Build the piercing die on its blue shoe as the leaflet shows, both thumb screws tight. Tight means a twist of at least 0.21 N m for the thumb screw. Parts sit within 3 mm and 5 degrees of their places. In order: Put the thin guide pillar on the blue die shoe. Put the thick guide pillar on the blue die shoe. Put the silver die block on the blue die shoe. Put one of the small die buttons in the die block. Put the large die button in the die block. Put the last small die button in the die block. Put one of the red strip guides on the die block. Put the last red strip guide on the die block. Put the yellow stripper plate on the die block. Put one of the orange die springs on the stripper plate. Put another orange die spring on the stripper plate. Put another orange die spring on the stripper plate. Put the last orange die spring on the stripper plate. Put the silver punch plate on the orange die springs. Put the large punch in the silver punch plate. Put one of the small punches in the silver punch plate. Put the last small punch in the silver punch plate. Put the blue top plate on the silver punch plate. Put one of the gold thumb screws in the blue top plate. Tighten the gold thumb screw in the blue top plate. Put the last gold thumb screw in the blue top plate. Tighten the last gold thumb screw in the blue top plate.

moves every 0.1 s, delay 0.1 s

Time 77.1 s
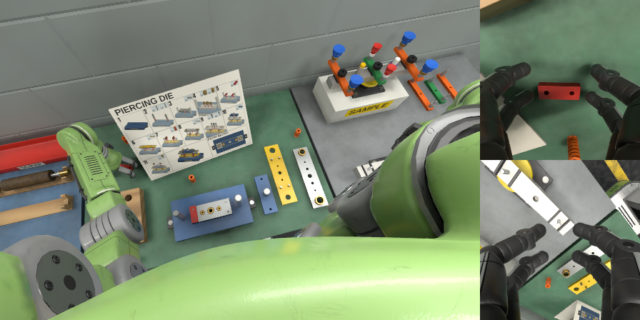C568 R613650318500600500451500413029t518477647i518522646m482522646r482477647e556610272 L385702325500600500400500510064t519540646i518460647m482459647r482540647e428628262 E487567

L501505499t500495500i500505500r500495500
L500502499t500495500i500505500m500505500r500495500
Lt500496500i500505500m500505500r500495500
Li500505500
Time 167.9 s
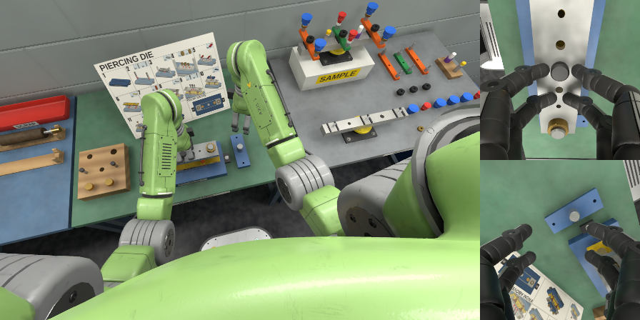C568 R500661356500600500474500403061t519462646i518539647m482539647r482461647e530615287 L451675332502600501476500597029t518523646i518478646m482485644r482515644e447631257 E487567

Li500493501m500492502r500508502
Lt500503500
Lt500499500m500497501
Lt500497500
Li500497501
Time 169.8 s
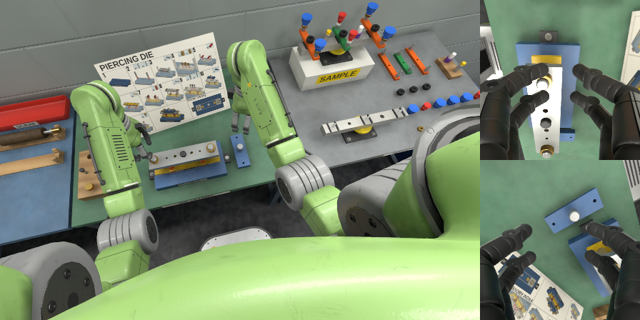C568 R501661356500600500474500403061t519462646i518539647m482539647r482461647e531615287 L412668330502600500476501597026t518521647i518479646m482479647r482521646e436626261 E487567

L451522497
L455523497
L461521498501500502500
L472517498
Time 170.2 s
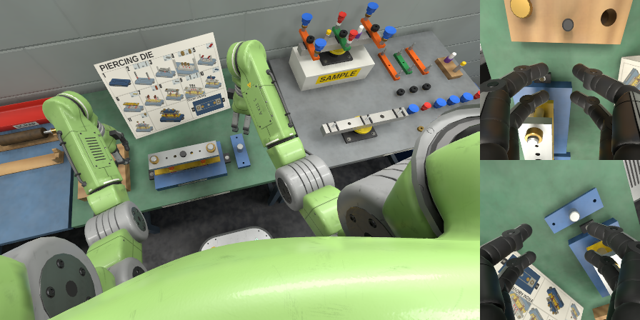C568 R501661356500600500474500403061t519462646i518539647m482539647r482461647e531615286 L391677329502600499476501597026t518521647i518479646m482479647r482521646e429627264 E487567

L483512498
L492505499
hold
L501499500
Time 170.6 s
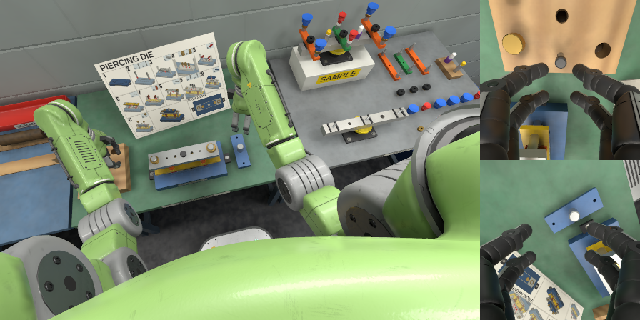C568 R501661356500600500474500403061t519462646i518539647m482539647r482461647e531615286 L384682329500600500476500597026t518521647i518479646m482479647r482521646e427627265 E487567

hold
hold
hold
L502506499
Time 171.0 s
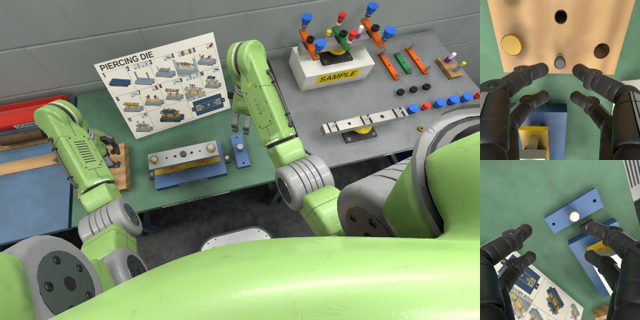C568 R501661356500600500474500403061t519462646i518539647m482539647r482461647e531615286 L384682329500600500476500597026t518521647i518479646m482479647r482521646e427628265 E487567

L502513499
L501516499
L501514499t500497500i500502500m500503500r500498500
L501509499t500495500i500504500m500505500r500492500
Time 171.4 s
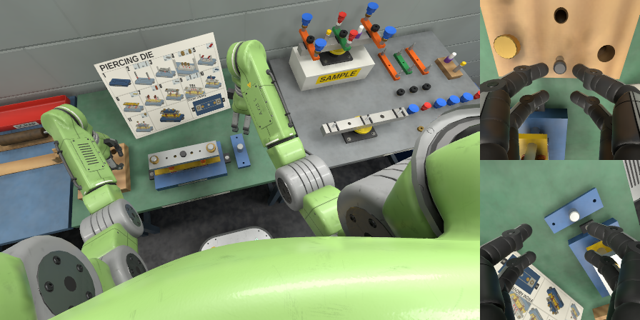C568 R501661356500600500474500403061t519462646i518539647m482539647r482461647e531615286 L385688329500600500476500597025t518520647i518479646m482480647r482521646e428629265 E487567

L501504499t500495500i500504500m500505500r500496500
Lt500495500i500504500m500505500r500495500
L501500499t500495500i500504500m500505500r500495500
Li500504500m500504500
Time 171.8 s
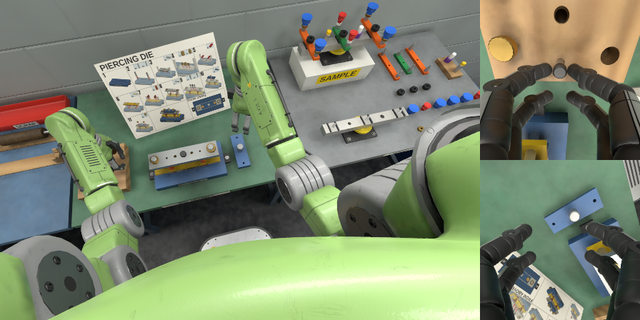C568 R501661356500600500474500403061t519462646i518539647m482539647r482461647e531615286 L385690329500600500476500597014t518514647i518484647m482486647r482514647e428629264 E487567

Lt500499500i500501500m500501500r500499500
Lt500496498i500506498m500505498r500496498
Lt500493497i500511496m500510496r500492496
Lt500491496i500514495m500512495r500489495
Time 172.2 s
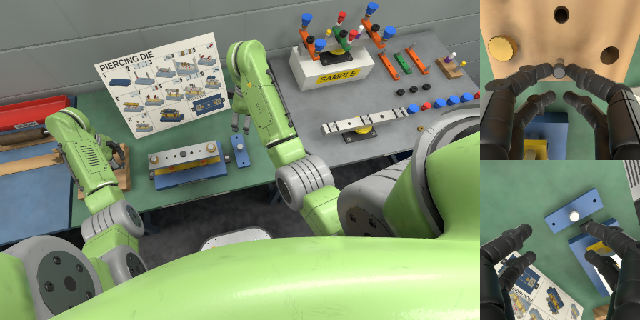C568 R501661356500600500474500403061t519462646i518539647m482539647r482461647e531615286 L385690329500600500476500597012t518513646i518485646m482491645r482509645e428629264 E487567

Lm500508496
Lt500490496m500507497r500493497
hold
L500497499i500513495
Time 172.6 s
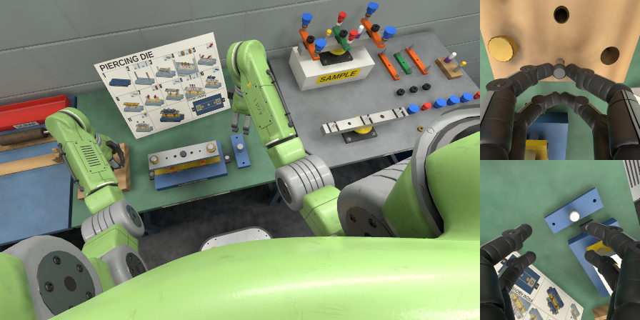C568 R501661356500600500474500403061t519462646i518539647m482539647r482461647e531615286 L385690329500600500476500597011t518512646i518486646m482494644r482507644e428629264 E487567

L500494499
L501486499
L502477499
L504468500
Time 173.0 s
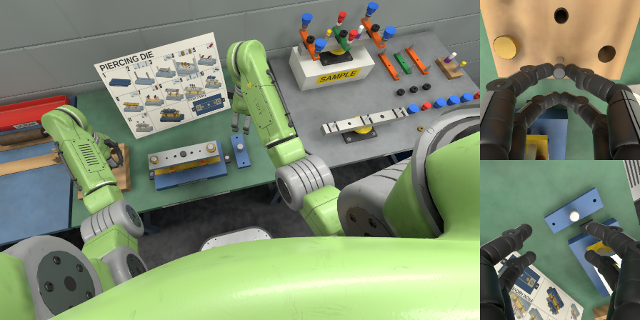C568 R501661356500600500474500403061t519462646i518539647m482539647r482461647e531615286 L385684329500600500476500597011t518512646i518485646m482494644r482507644e428628264 E487567

L507462502
L516464506
L526471510
L538478514
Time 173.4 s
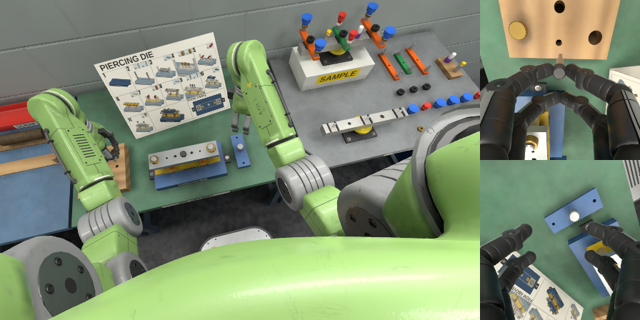C568 R501661356500600500474500403061t519462646i518539647m482539647r482461647e531615287 L391670331500600501476499597011t518512646i518485646m482494644r482507644e429624266 E487567

L547481515
L551482513
L552482511
L553483507
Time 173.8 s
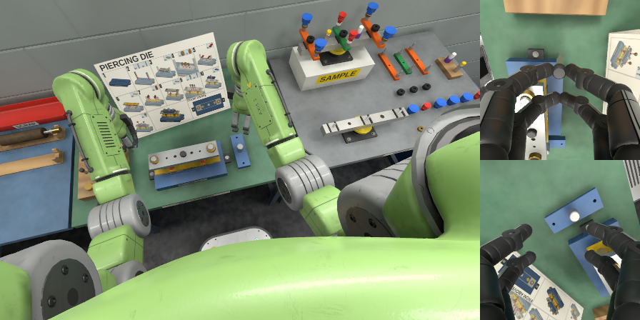C568 R501661355500600500474500403061t519462646i518539647m482539647r482461647e531615286 L412662337499600500476499597011t518512646i518485646m482494644r482507644e436622267 E487567

L553483504
L553485501
L554487498
L555492495
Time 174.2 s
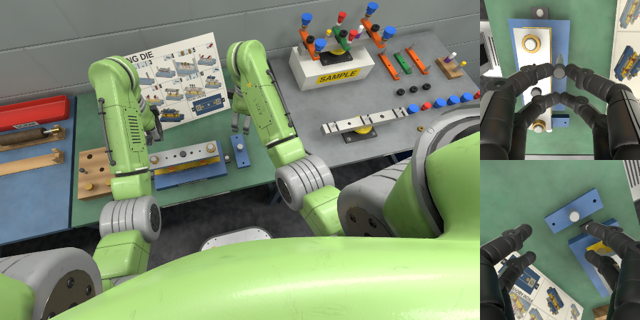C568 R501661356500600500474500403061t519462646i518539647m482539647r482461647e531615286 L434656339499600501476499597011t518512646i518485646m482494644r482507644e443620266 E487567

L553496492
L547503490
L539509490
L527511492
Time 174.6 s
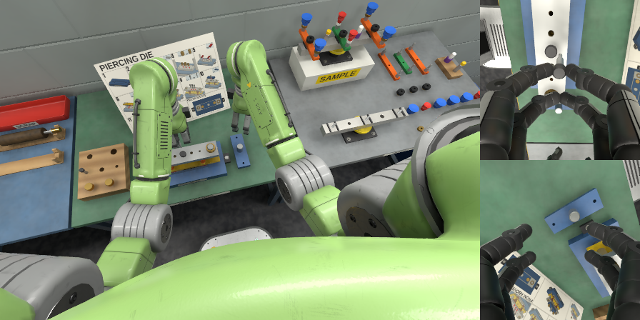C568 R500661356500600500474500403061t519462646i518539647m482539647r482461647e530615287 L455657335499600500476499597011t518512646i518485646m482494644r482507644e448622263 E487567

L515509495
L506506497
hold
hold
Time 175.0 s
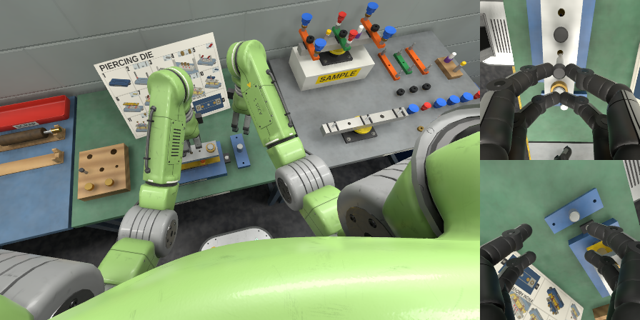C568 R500661356500600500474500403061t519462646i518539647m482539647r482461647e530615286 L459660334500600500476500597011t518512646i518485646m482494644r482507644e450624262 E487567

hold
L499501499499500499500
L497503500498500498500
L497505500
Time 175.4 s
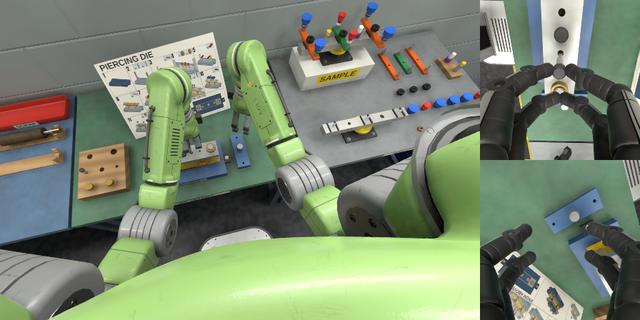C568 R500661356500600500474500403061t519462646i518539647m482539647r482461647e530615287 L458661334501600499476502597011t518512646i518485646m482494644r482507644e449624263 E487567

L499506499e499500501
L500507499e500500500
L500507499e500501500
L500508498e500503500
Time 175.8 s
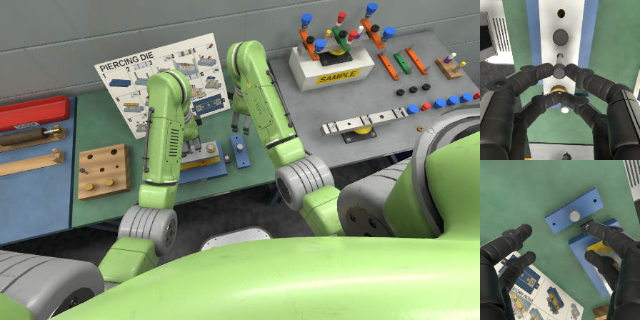C568 R501661356500600500474500403061t519462646i518539647m482539647r482461647e530615286 L458664334502600498476502597011t518512646i518485646m482494644r482507644e449625262 E487567

L500508498e500503499
L500508499e500502499
L500507499
L500506499
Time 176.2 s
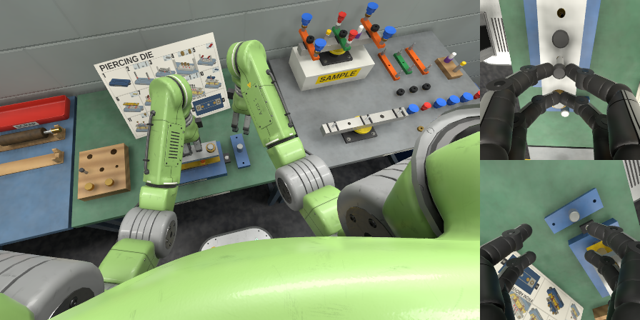C568 R500661356500600500474500403061t519462646i518539647m482539647r482461647e530615286 L458668334502600498476502597011t518512646i518485646m482494644r482507644e449626262 E487567

L500505499
hold
hold
hold
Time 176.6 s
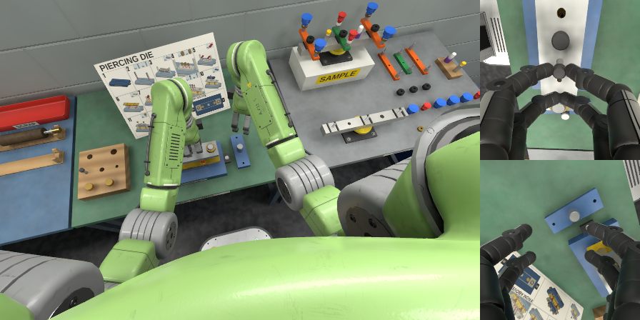C568 R500661356500600500474500403061t519462646i518539647m482539647r482461647e530615286 L458669334502600498476502597011t518512646i518485646m482494644r482507644e449626261 E487567

L500506499t500491497i500514494
L500513499
L500515499
L500512499t500493497i500510496m500504498r500495498
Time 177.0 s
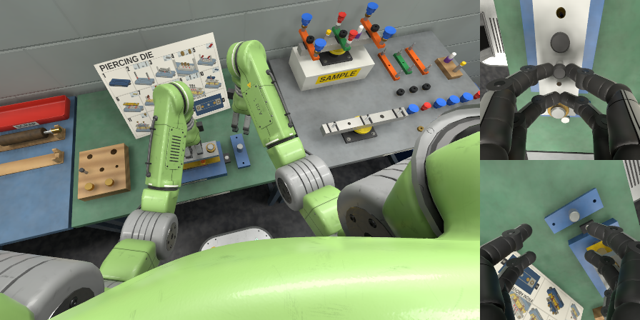C568 R500661356500600500474500403061t519462646i518539647m482539647r482461647e530615286 L458674335502600498476502597011t518512647i518486646m482494644r482507644e449628261 E487567

L500506499t500498499i500503499m500502499r500498499
L500502499t500501500i500499500m500499500r500501500
Lt500502500i500499500m500499500
Lt500503500i500499500m500498500r500502500
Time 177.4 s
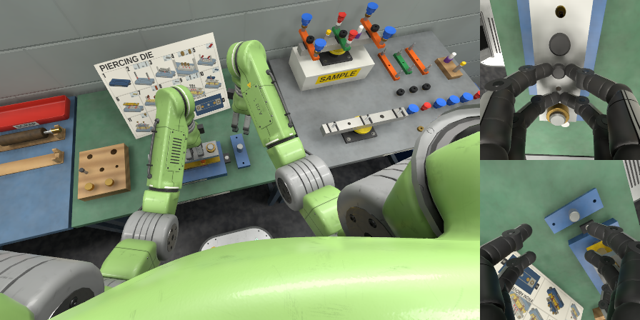C568 R500661356500600500474500403061t519462646i518539647m482539647r482461647e530615287 L458675335501600498476502597013t518513646i518483647m482493644r482508644e449629261 E487567

Lt500503500i500498500m500498500r500503500
L500500499t500507501i500495500m500492501r500507501
Lt500509501i500492500m500490502r500509502
Lt500509501m500490502r500509502
